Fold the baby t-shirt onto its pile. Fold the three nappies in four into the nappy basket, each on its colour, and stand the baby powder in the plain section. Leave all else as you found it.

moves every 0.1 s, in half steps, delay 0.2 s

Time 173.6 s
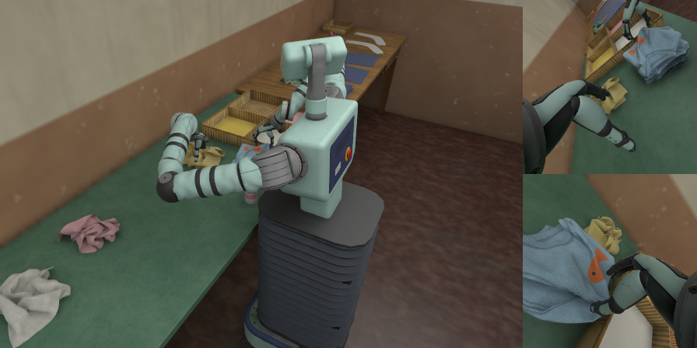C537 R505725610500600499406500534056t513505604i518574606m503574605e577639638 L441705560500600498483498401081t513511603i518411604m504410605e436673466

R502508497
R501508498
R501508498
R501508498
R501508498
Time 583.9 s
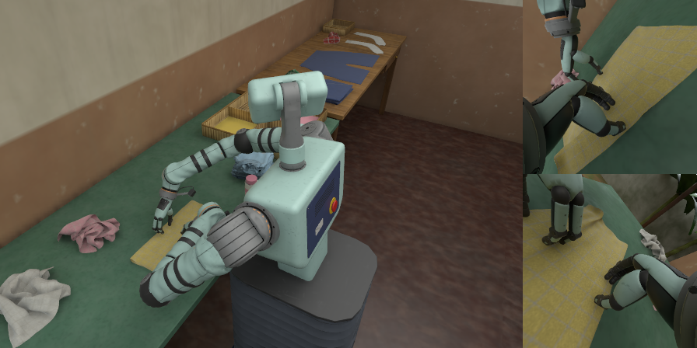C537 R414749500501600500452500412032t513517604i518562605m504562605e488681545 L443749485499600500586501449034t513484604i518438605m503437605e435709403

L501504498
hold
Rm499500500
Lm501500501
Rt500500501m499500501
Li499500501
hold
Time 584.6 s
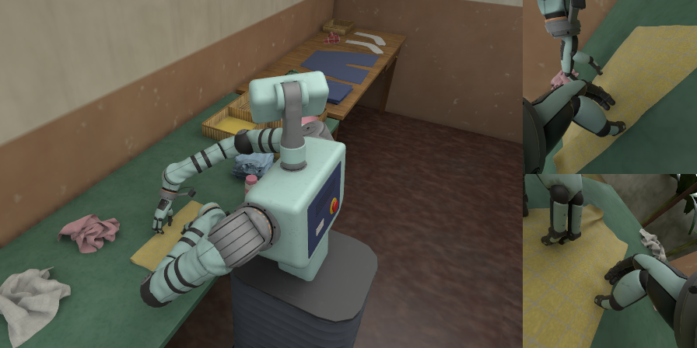C537 R414749500501600500452500412032t512517604i518561605m503561605e488681544 L443749485499600500586501449034t513484604i518438605m504438605e435709403

Lt499500501
Rt501500500
Rt501503500i500498500m500498500 Lt500499500i500503500m500502500
Rt500506500i500495500m501494500 L501504498t500494500i500507500m500506500
R500502500 L501502498
Rt500506500i500495500m500495500 Li500507500m500506500
Rt500506500i500495500m500495500 Lt500495500i500508500m500506500
R504502498t500506499i500495500m500495500 Lt500495500i500507499m500506500
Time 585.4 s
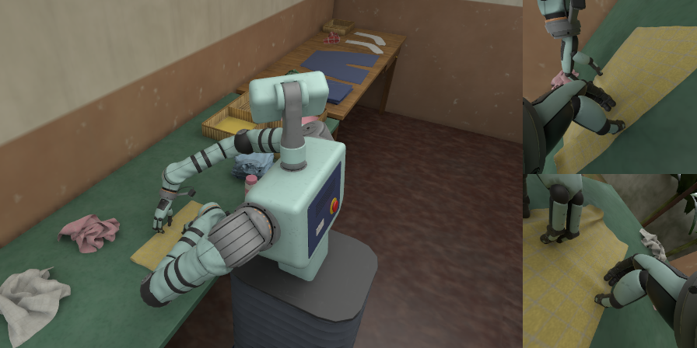C537 R414749500501600500452501412025t513520605i518558605m504557605e487681544 L443749485499600500586501449026t513480605i517441606m504442606e435709403

Rt500507499i500495500m500495500 Lt500495500i500503499m500506500
Rt499507500i500495500m500495500 Lt500495500m500506500
Rt499505500i500495500m500495500 Lt500494499m500506499
Rt499505500i500494500m500495500 Lt500494499m500506499
Rt499506500i500494500m500494500 Lt500494500m500501500
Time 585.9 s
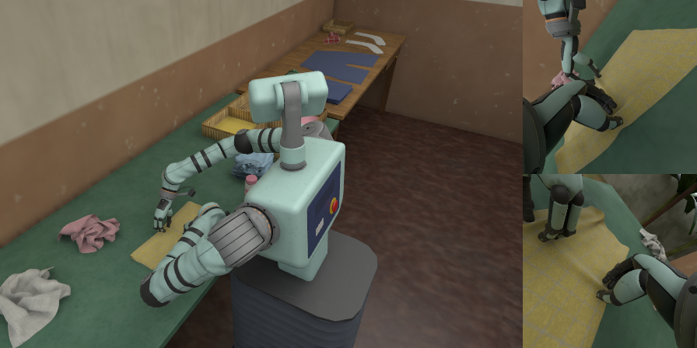C537 R414749500501600500452500412012t514527605i517552605m504550605e488681545 L443749485499600500586501449015t513474605i517444606m504449606e435709403

Rt499506500i500494500m500494500 Lt500495500
Rt499506500i500493499m500494500 Lt500495500
Rt499503499i500492498m500493499 Lt500494500
Rt500507498i500495498m500497498 L500504500t500494500
Rt500512496i499492497m500496497 Lt500493500
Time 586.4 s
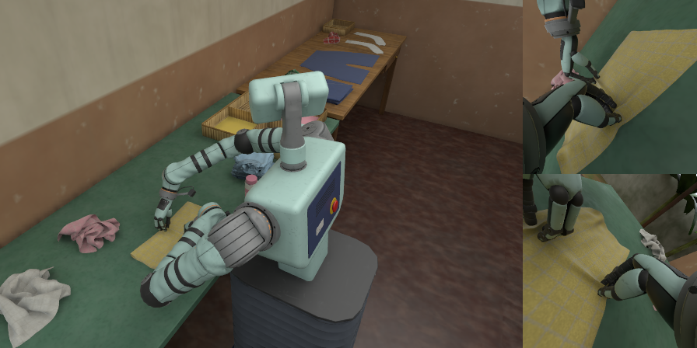C537 R414749500501600500452500412001t513531606i518545606m503544606e488681545 L443749485499600500586501449008t513469605i517444606m504452605e435709403

Rt500517495i499491497m500495497 Lt500495498i500503499m500502499
Lt500491497i500506499m500504499
Lt501487495i500510498m500507498
L501502498i500508498
L501502498
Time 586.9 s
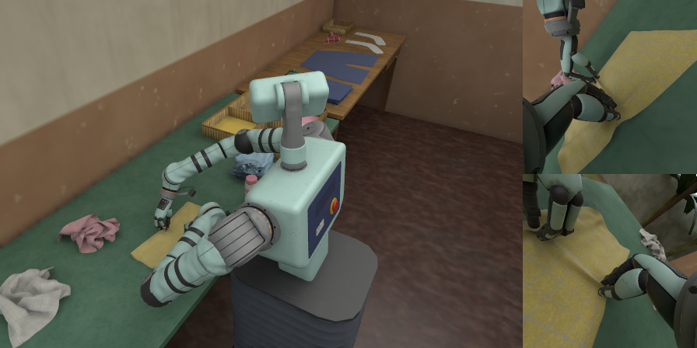C537 R414749500501600500452500412000t513531606i518544606m502543606e488681545 L443749485499600500586501449002t513464605i517446605m504453605e435709403

hold
Rt501517494i498490496 Lt501487495i500506498
R501498498t502525489i498484493m502491495 L501496498t502479491i499512496m500507497
R501488498t503534483i497478489m502488493 L501486496t504470485i499517493m500511495
R498476499 L501474496t504470484
R500464500502498501500t504533483 L502466497503500499500i499517492
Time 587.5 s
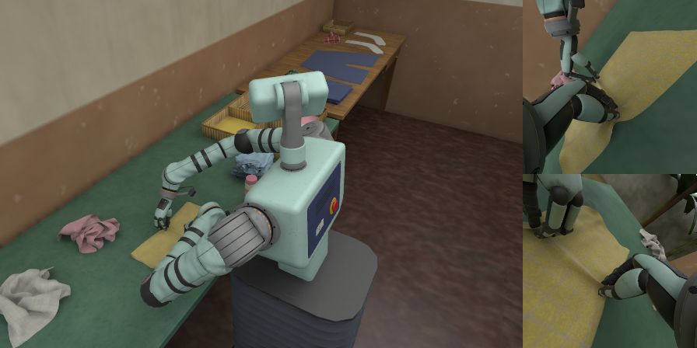C537 R414748500501600500452500412000t513532606i517544606m503543606e488681545 L443748485499600500586501449000t513463605i517450605m503454606e435709403

R503460499 L504462498
R501460498 L504460498e495494507
R500462500 L504462498t504473485e496494509
R500462500 L501462498e497496508
R500462500 L502462497e500498510
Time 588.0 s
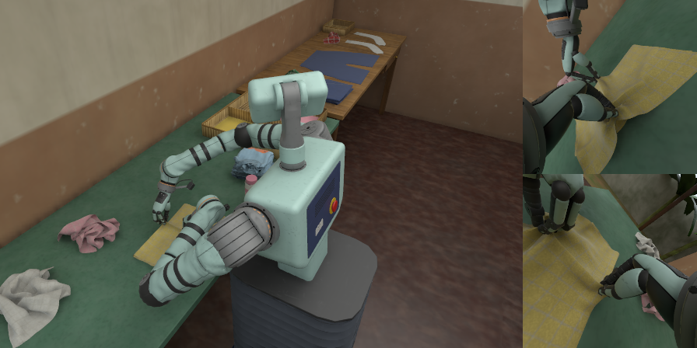C537 R414740500501600501453501412000t514533606i518543606m504543606e488676547 L443739484499600501586501448000t513459604i513450604m501456605e434708403

R500460500 L506462499e502500511
R500466500 L506470499e502500511
R500476500 L504478498e502498508
R500486500 L504486498i503517493e499500504
R500492500 Le501498503
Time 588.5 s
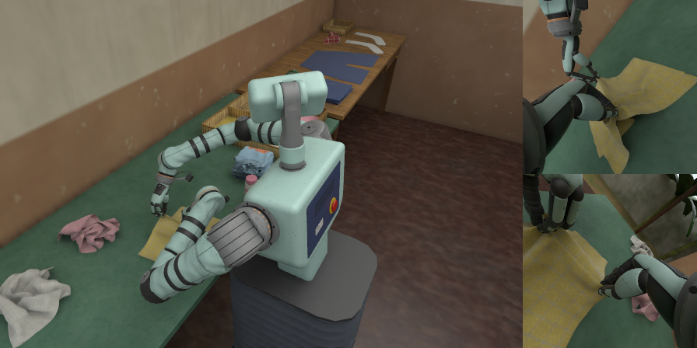C537 R413731500501600500453501412000t514533606i518543606m504543606e487671550 L443730484499600501586501448000t513459604i513450604m501456605e434708406

hold
hold
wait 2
L501504498
L500510500
L500516500
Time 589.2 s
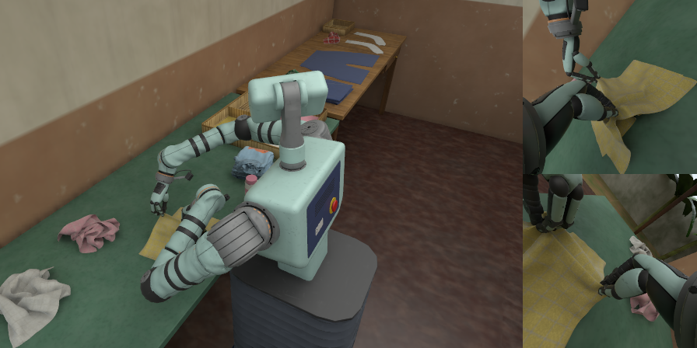C537 R413730500501600500453501412000t514533606i518543606m504543606e487670550 L443729484499600501586501448000t513458604i514450604m501456605e435708406

L499520502
L501522503497500501500
L501522503
L499516502
L500512500
